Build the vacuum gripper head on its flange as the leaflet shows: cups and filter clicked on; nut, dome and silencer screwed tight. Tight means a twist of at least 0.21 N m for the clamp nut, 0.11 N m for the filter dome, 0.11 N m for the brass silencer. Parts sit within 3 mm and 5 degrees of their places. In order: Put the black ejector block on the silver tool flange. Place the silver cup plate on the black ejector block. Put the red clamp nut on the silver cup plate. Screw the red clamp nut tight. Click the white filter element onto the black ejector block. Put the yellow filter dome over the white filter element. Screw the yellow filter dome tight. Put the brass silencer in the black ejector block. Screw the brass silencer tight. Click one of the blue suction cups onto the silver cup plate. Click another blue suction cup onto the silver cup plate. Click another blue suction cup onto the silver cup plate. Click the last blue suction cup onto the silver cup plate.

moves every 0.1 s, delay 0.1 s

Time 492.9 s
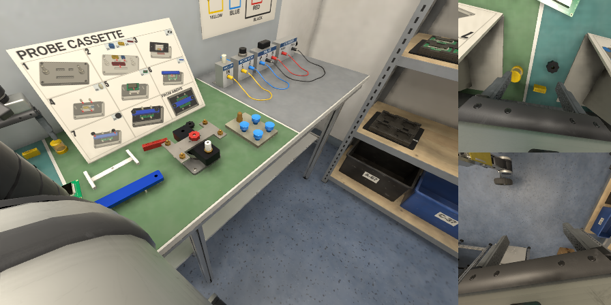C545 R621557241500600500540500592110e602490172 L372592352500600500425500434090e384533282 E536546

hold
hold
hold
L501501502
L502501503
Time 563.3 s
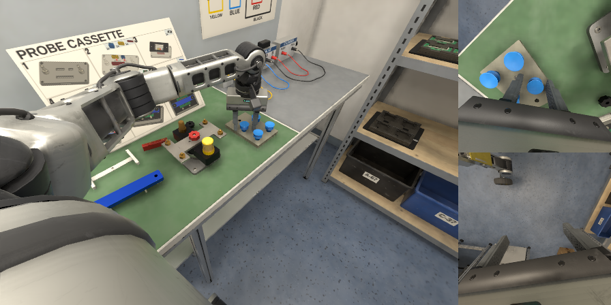C545 R621556241500600500540500592110e601489172 L515601379500600500400500509046e453549342 E536546

hold
L500500500500500500490
L500500500500500500490
L500500500500500500490
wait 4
L500496500
L500489500
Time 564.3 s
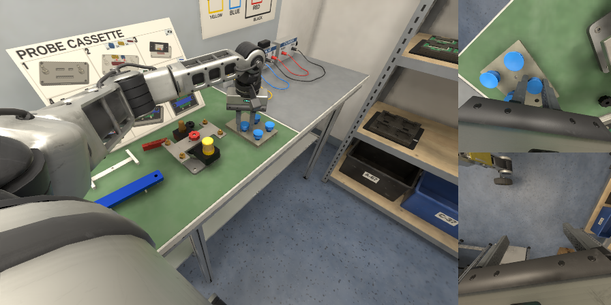C545 R621556241500600500540500592110e601489172 L515601379500600500400500509027e453549342 E536546

L497477498
L491466495
L478458487
L464455479
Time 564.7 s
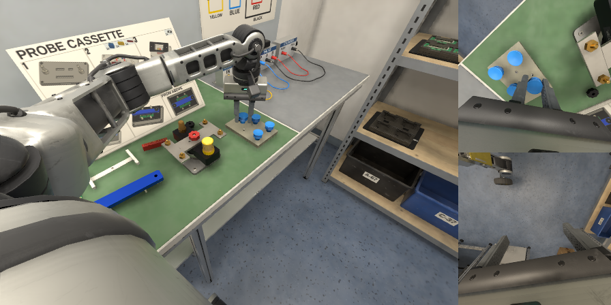C545 R621556241500600500540500592110e601489172 L512589377500600500400500509027e451546343 E536546

L451459472
L444465467
L441477464499499500500
L440489463
